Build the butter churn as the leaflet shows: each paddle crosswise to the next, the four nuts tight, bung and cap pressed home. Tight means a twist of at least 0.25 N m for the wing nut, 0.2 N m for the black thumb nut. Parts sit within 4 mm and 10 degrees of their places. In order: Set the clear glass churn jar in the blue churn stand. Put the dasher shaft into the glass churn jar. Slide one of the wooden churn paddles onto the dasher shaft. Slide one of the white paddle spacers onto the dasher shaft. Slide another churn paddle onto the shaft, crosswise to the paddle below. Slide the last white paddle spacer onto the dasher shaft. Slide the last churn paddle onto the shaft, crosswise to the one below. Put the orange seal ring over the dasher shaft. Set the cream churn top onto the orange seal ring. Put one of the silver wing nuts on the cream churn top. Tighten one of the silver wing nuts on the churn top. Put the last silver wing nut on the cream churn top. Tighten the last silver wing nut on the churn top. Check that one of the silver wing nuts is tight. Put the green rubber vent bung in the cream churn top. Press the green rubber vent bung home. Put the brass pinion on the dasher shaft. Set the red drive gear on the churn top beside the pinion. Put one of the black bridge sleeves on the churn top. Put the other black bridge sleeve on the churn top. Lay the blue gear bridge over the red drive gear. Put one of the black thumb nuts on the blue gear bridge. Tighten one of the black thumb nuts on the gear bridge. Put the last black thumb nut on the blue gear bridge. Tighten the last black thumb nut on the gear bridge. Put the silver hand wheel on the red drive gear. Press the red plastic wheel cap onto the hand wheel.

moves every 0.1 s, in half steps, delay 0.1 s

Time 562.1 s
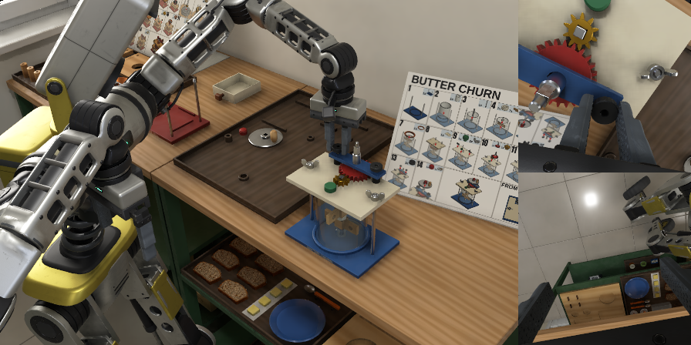C535 R437660437500600500429500570110e404633380 L531690538500600500425500566025e482619588

L500502500500594500500
L500502500500594500500
L500502500500594500500
L500502500499594502500
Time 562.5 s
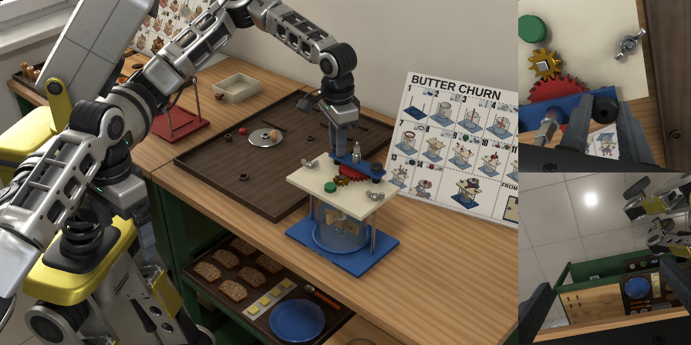C535 R437660437500600500429500570110e404633380 L531690538500600500488500599025e483622590

L500502500499594502500
L500500500500594500500
L500502500500594500500
L500502500500592500500
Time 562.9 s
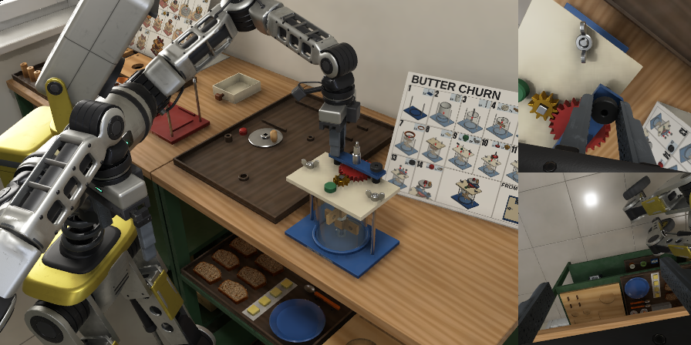C535 R437660437500600500429500570110e404633380 L531690538500600500556500583025e483625591

L501500498500592500500
L501502498500594500500
L501502498500594500500
L500500500499594502500
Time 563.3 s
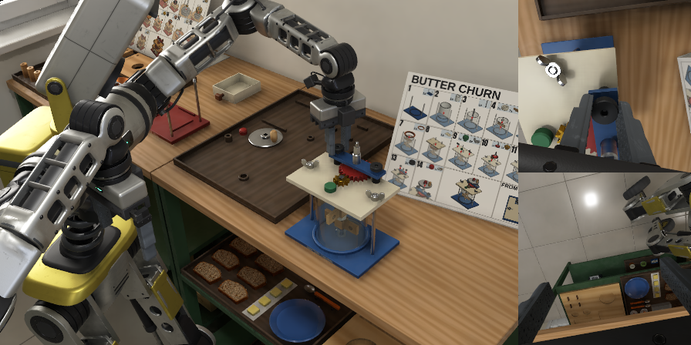C535 R437660437500600500429500570110e404633380 L531690538500600501597500525025e484627592

L500500500499594502500
L500502500500594500500
L499502497500594500500
L499502497499594502500
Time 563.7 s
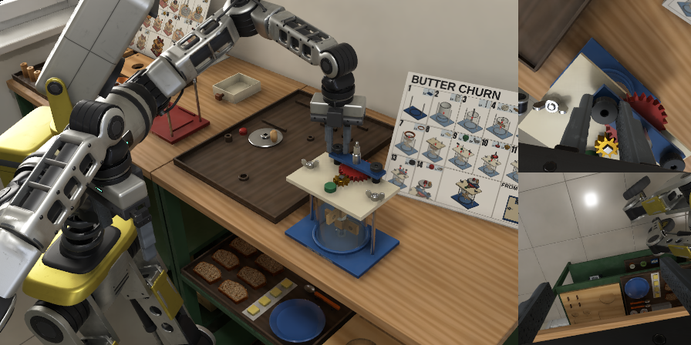C535 R437660437500600500429500570110e404633380 L531690538500600500589500455025e484628592

L498502499499594502500
L498502499500594500500
L498502499500594500500
L498502499499594502500
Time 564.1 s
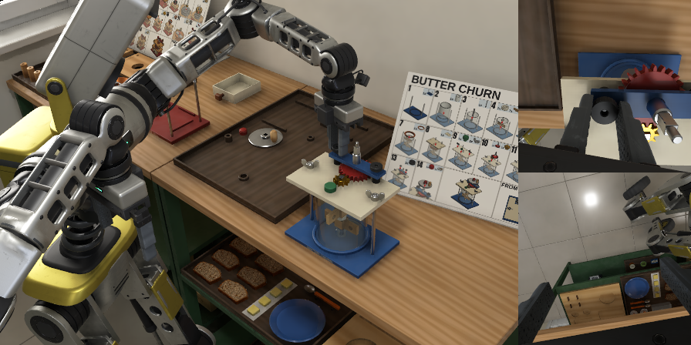C535 R437660437500600500429500570110e404633380 L531690538500600500537500407025e484630593

L498500499499592502500
L498500499500580500500
L498500499500546500500
hold
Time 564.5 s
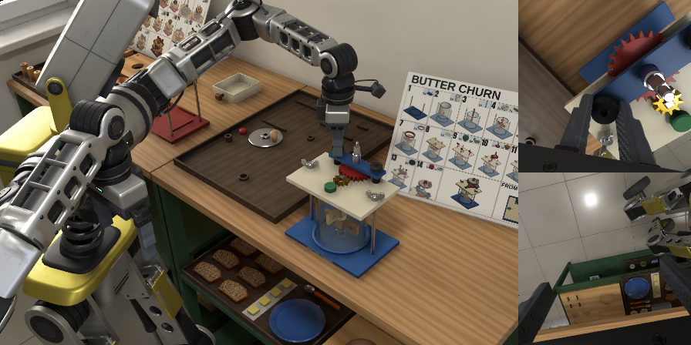C535 R437660437500600500429500570110e404633380 L531690538500600500476500403025e485631593

L498500499500502500500
hold
hold
L500500500500500500514
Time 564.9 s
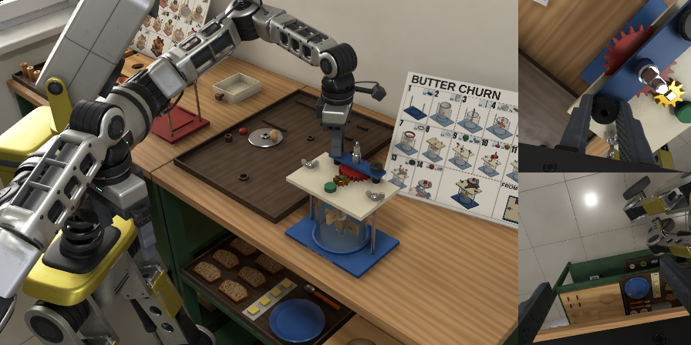C535 R437660437500600500429500570110e404633380 L531690538500600500473500404025e485631593

L500500500500500500508
hold
hold
L500500500500496500500
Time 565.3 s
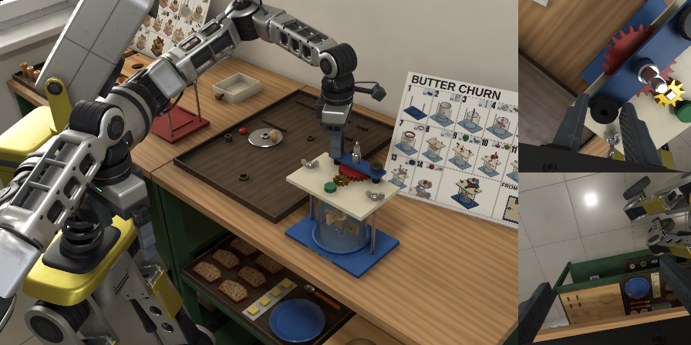C535 R437660437500600500429500570110e404633380 L531690538500600500473500404033e485631593

L500500500500486500500e497488497
L499500502500468500500
L499500502500436500500
L499500502500412500500
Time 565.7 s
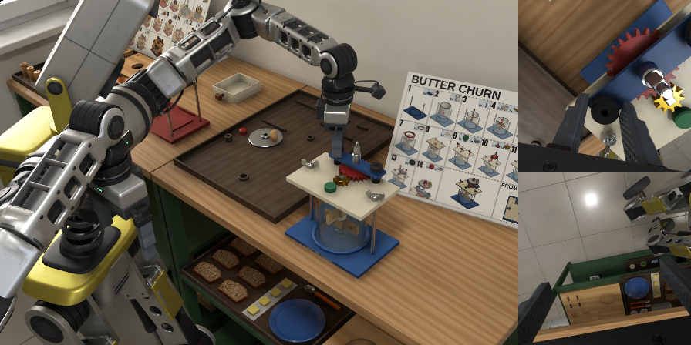C535 R437660437500600500429500570110e404633380 L531690538500600500492500400033e484629593

L500500500500404500500
L501500498500402500500
L501500498500400500500
L500500500500400500500
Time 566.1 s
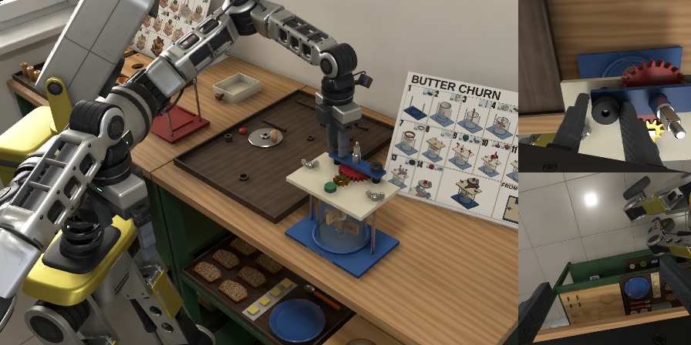C535 R437660437500600500429500570110e404633380 L531690538500600500561500421033e483626591

L500500500500402500500
L500498500500402500500
L499498502500400500500
L499500502502400501500
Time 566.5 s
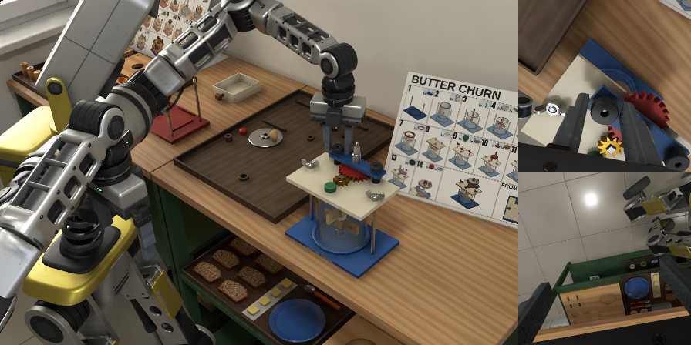C535 R437660437500600500429500570110e404633380 L531690538500600500599500485033e482622590

L500500500502402501500e499492496
L501498498500402500500
L500500500500402500500
L501500498501402498500
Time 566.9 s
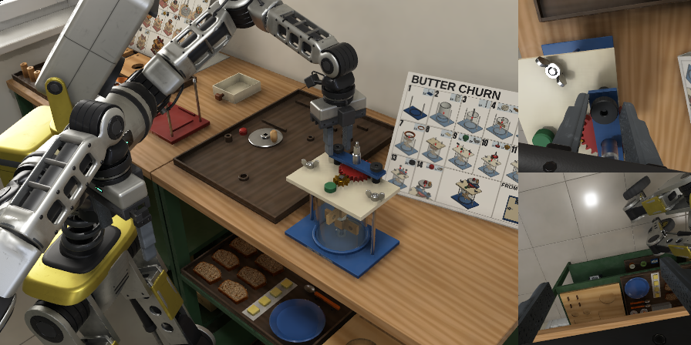C535 R437660437500600500429500570110e404633380 L531690538499600500582500557033e482620589

L499500497501402498500
L498500499500400500500
L500500500500400500500
L502500501500402500500e496492492
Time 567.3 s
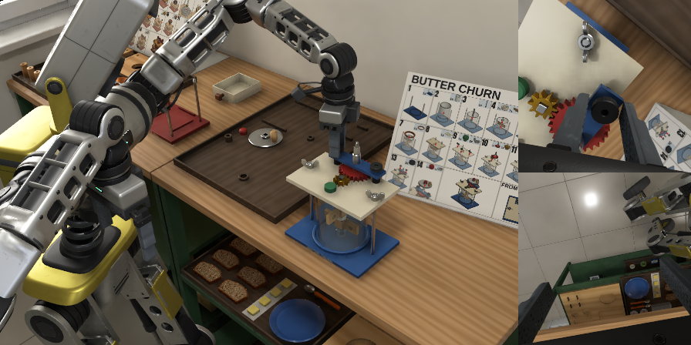C535 R437660437500600500429500570110e404633380 L531690538500600501520500598033e481616586

L500500500500402500500e501506503
L500500500500402500500
L500500500500402500500e501504503
L500500500501402498500
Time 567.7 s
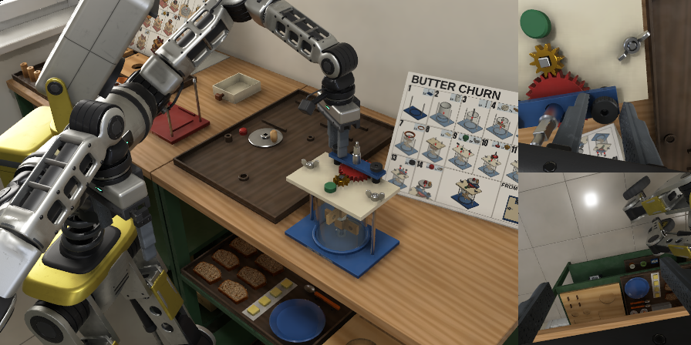C535 R437660437500600500429500570110e404633380 L531690538500600500447499585033e481616586

L500502500500400500500e500500500
L500500500500400500500e501502503
L500502500500402500500
L500502500500414500500e501504503
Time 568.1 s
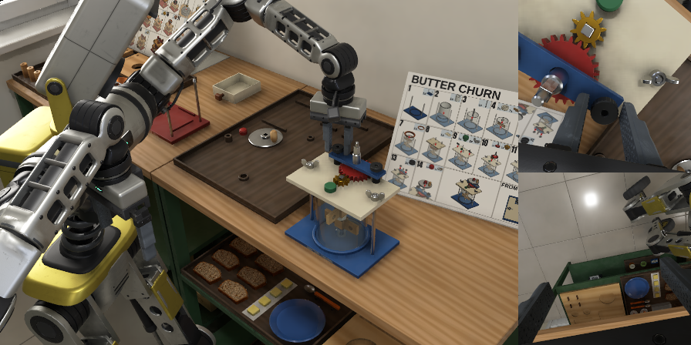C535 R437660437500600500429500570110e404633380 L531690538500600500403499525033e481616586

L500500500500452500500
L499500502500486500500
hold
hold
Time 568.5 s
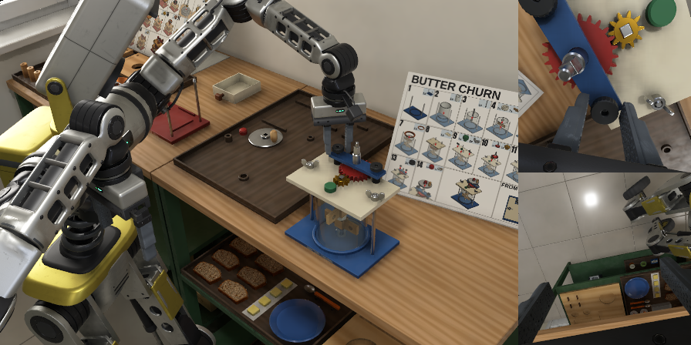C535 R437660437500600500429500570110e404633380 L531690538499600500400499494033e481617586

L501500498500500500495
hold
L500500500500500500495
hold
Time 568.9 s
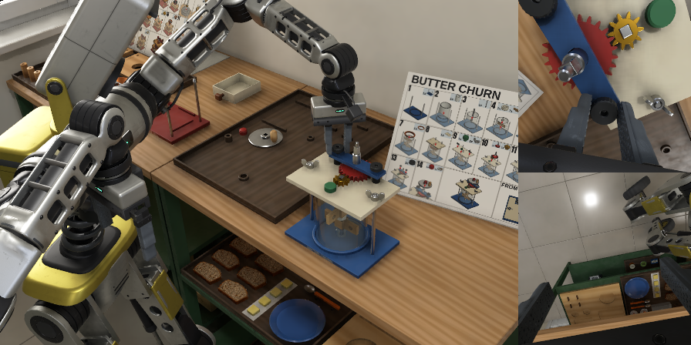C535 R437660437500600500429500570110e404633380 L531690538500600500400500494026e481616586

L499500502500500500495
hold
L500500500500500500495
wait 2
L499500502500512500504
L499502502500548500500
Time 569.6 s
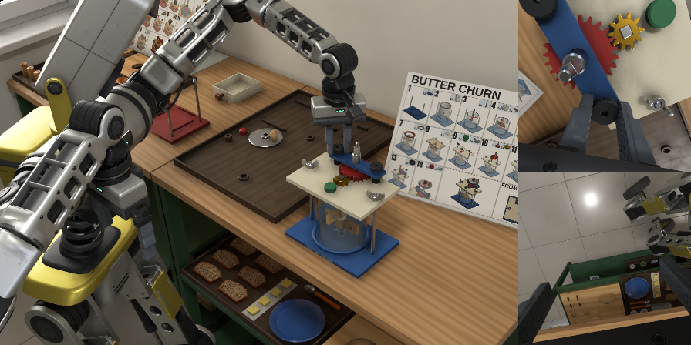C535 R437660437500600500429500570110e404633380 L531690538500600500400500498025e481617586

L499502502500580500500
L500502500500592500500
L500502500500594500500
L500502500500594500500
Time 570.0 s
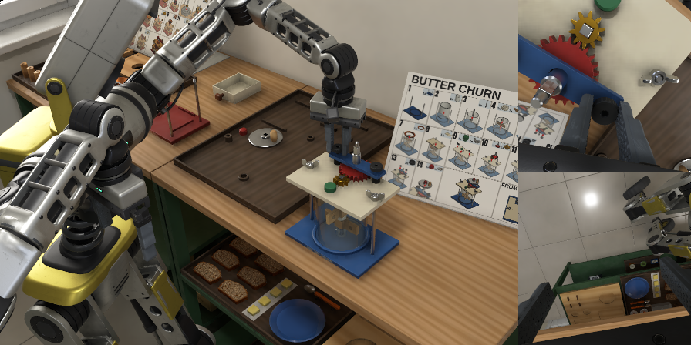C535 R437660437500600500429500570110e404633380 L531690538500600500420500560025e482620588

L500502500500594500500
L500502500500594500500
L500502500500594500500
L500502500499592502500
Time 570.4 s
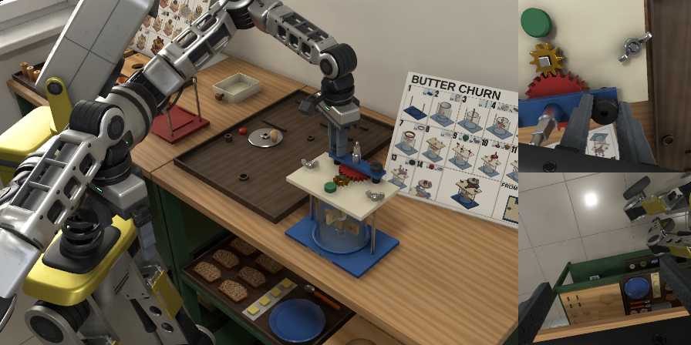C535 R437660437500600500429500570110e404633380 L531690538500600500479500598025e483623590

L500502500499592502500
L500502500500594500500
L501500498500594500500
L501500498500594500500
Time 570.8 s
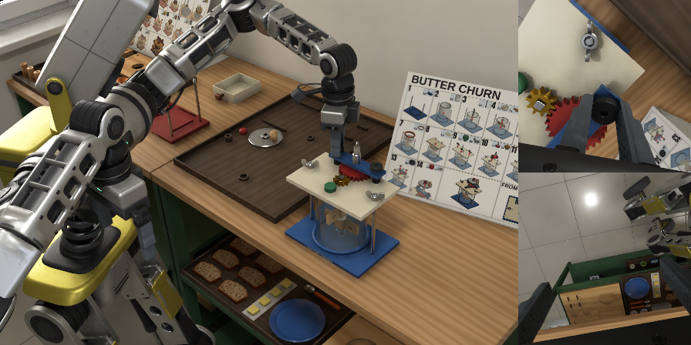C535 R437660437500600500429500570110e404633380 L531690538500600501548500588025e483625591

L501502498500594500500
L501500498500594500500
L501500498499594502500
L501502498499594502500
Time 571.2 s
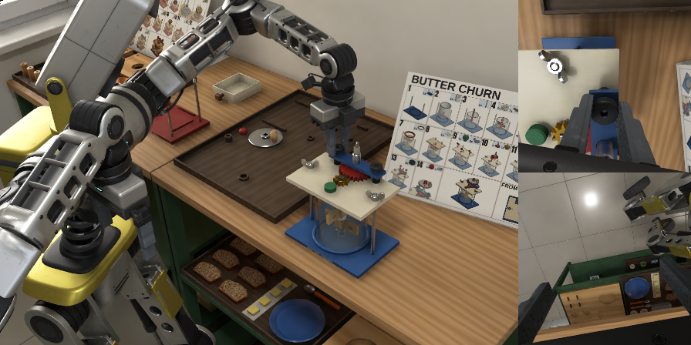C535 R437660437500600500429500570110e404633380 L531691538500600501594500534025e484627592

L499502497500594500500
L499500497497594501500
L499500497499594502500
L499502497500594500500
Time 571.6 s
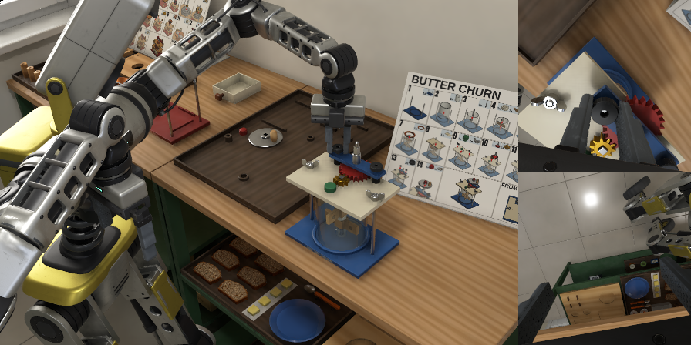C535 R437660437500600500429500570110e404633380 L531691538500600501593500463025e484629592

L499502497500594500500
L499500497499594502500
L499500497499594502500
L498502499499592502500
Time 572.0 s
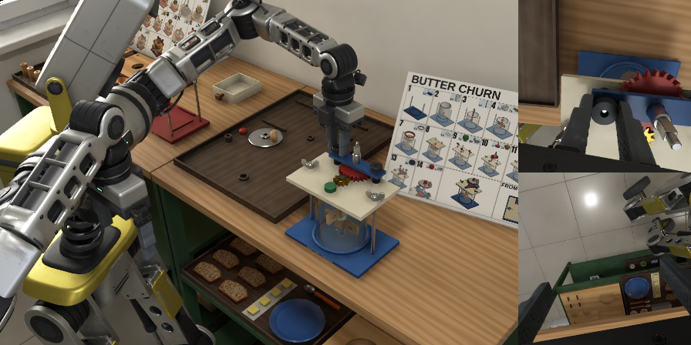C535 R437660437500600500429500570110e404633380 L531691538500600501545501411025e485630593

L498502499499592502500
L498502499499594502500
L498502499500582500500
L498502499500546500500
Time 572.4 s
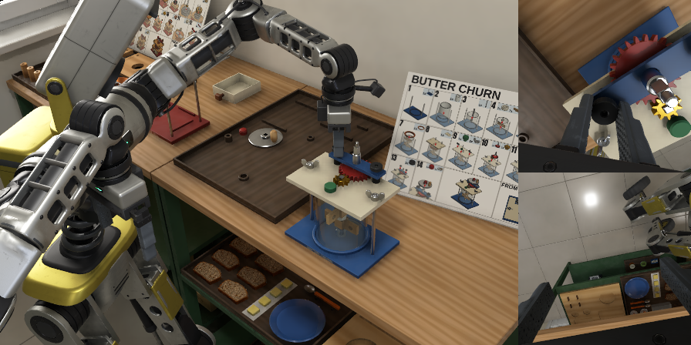C535 R437660437500600500429500570110e404633380 L531691538500600500479501402025e485631593

hold
hold
L498502499499500502515
L498502499499500502508
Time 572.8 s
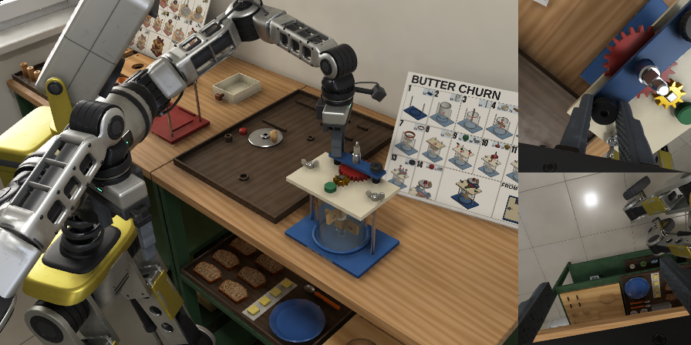C535 R437660437500600500429500570110e404633380 L531691538500600500473500404039e485631593

hold
L498498499500492500500
L497498501500480500500e494486498
L497498501500452500500e490466492
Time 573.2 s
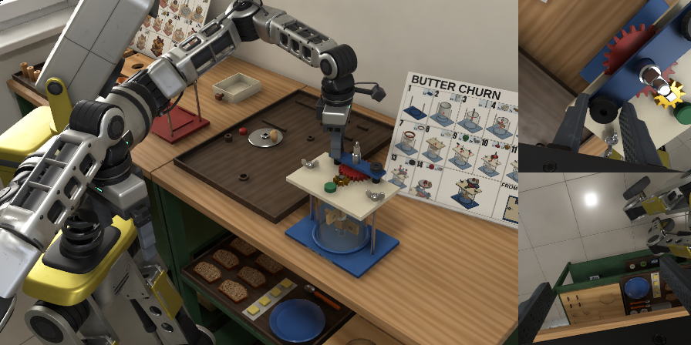C535 R437660437500600500429500570110e404633380 L531691538500600500480500402033e484630593

L498498499500422500500
L498498499501406498500
L500500500500402500500
L503500499500402500500
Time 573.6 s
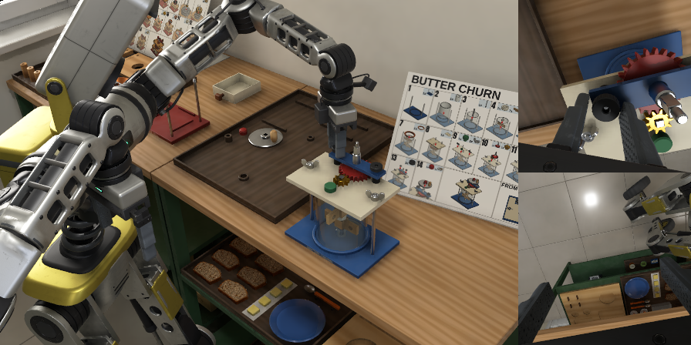C535 R437660437500600500429500570110e404633380 L530691538500600500545500411033e483625591

L502500501502402501500
L500500500500400500500
L498500499500400500500
L497500501500402500500e497492497
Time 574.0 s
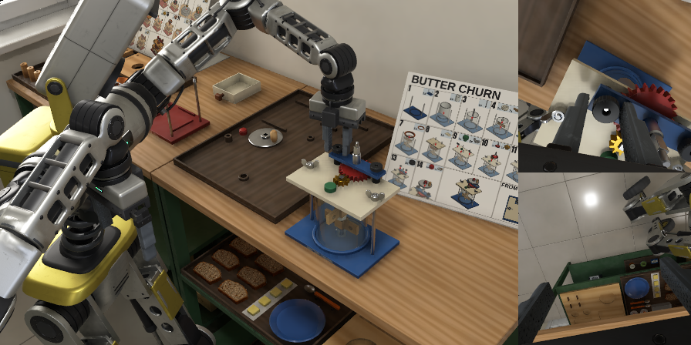C535 R437660437500600500429500570110e404633380 L530691538500600500594500467033e482622590

L500500500500402500500
L502502501500402500500
L500500500502402501500
L500498500500400500500
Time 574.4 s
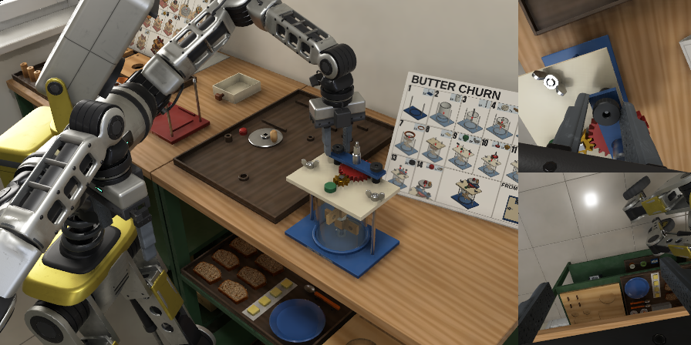C535 R437660437500600500429500570110e404633380 L530691538499600500592500540033e482619588

L499498502501400498500
L499500502500402500500
L500500500500402500500e499496496
L501502498500402500500e502502501
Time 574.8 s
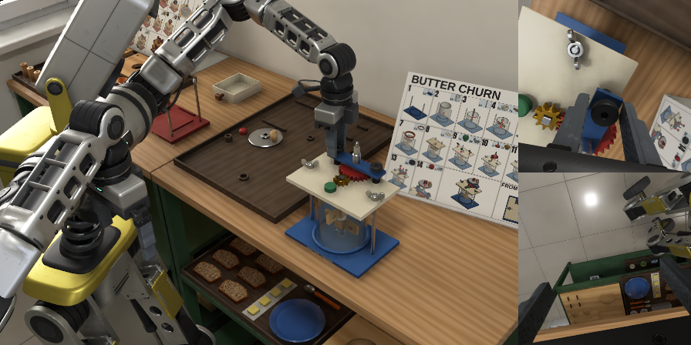C535 R437660437500600500429500570110e404633380 L530690538500600500538500592033e481616586

L500502500500402500500e503500499
L500500500500402500500e502504501
L500500500500400500500e502504501
L500500500500400500500e500498500
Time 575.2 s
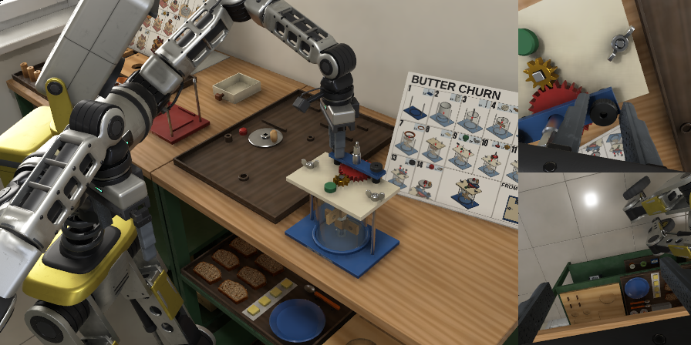C535 R437660437500600500429500570110e404633380 L530691538500600500464500593033e481616587

L500500500500402500500e500500500
L500500500500402500500
L499500502500402500500e499502502
L500498500501402498500
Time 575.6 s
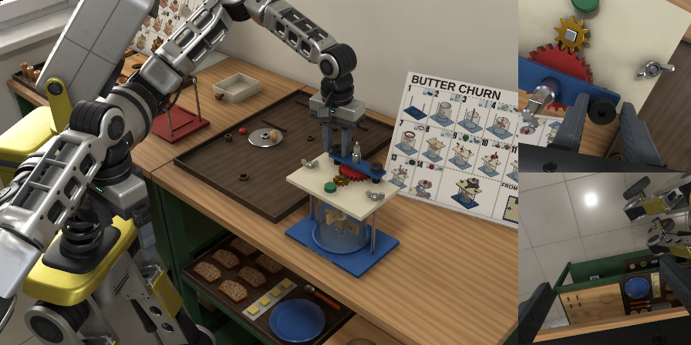C535 R437660437500600500429500570110e404633380 L530690538500600500410500543033e481616586

L500502500500402500500e502502501
L501500498500430500500e504510506
L502500501500472500500
hold
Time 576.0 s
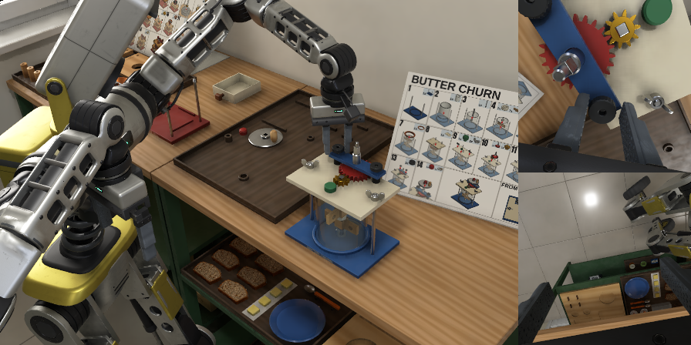C535 R437660437500600500429500570110e404633380 L531691538500600500400500494033e481617587

L498500499500500500500
hold
L500500500500500500495
hold
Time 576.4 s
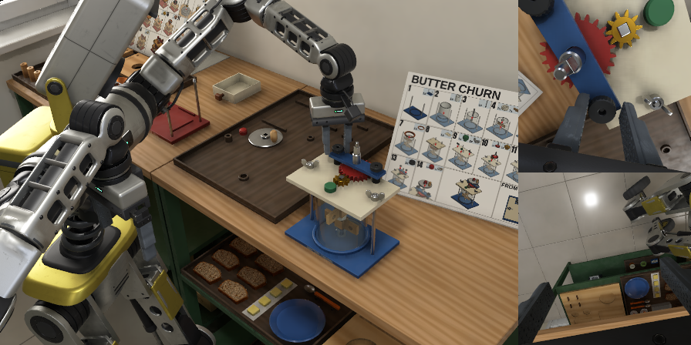C535 R437660437500600500429500570110e404633380 L531691538500600500400500494028e481617587

L498500499500500500495
hold
L496500501500502500495
hold
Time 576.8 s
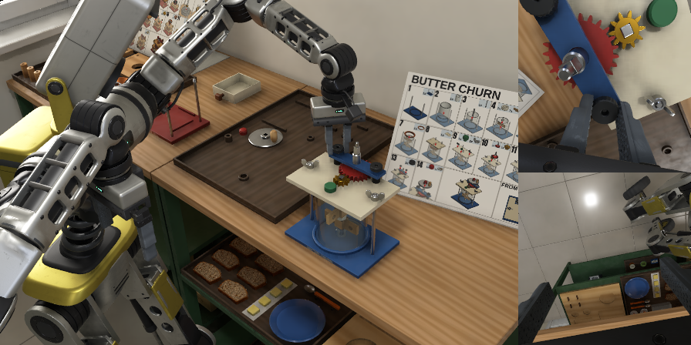C535 R437660437500600500429500570110e404633380 L531691538500600500400500494025e481617587

L496500501501500503495
hold
hold
L496500501499512502500
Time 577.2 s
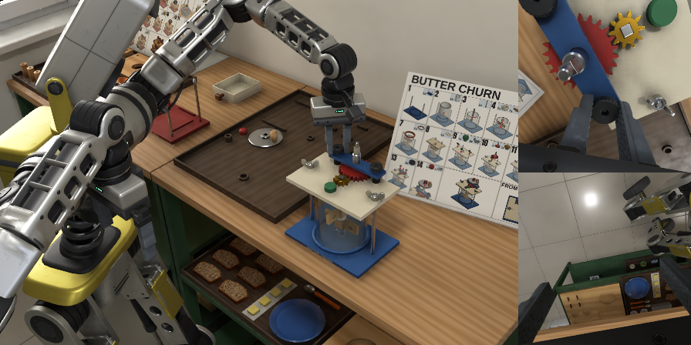C535 R437660437500600500429500570110e404633380 L531691538500600500400500494025e481617587

L496502501499548502500
L496502501499580502500
L496502501499592502504
L496502501500596500500
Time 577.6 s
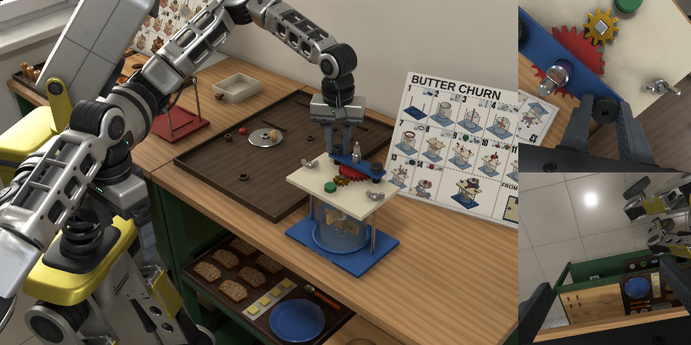C535 R437660437500600500429500570110e404633380 L531691538500600500410500543025e482619588

L496502501500596500500
L496502501501596503500
L496502501501596503500
L496502501501594503500
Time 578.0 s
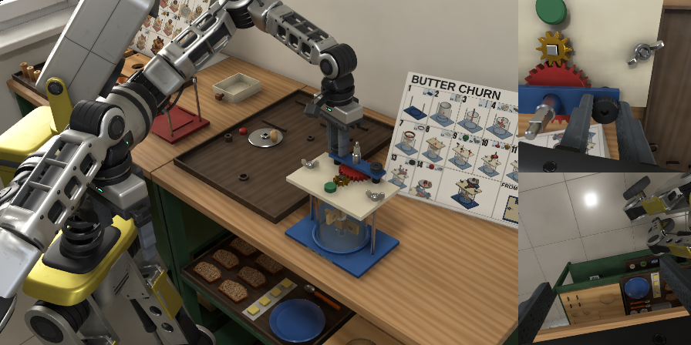C535 R437660437500600500429500570110e404633380 L531691538500600500461500592025e482622590

L496502501501594503500
L496502501501596503500
L496502501501596503500
L496502501502596501500
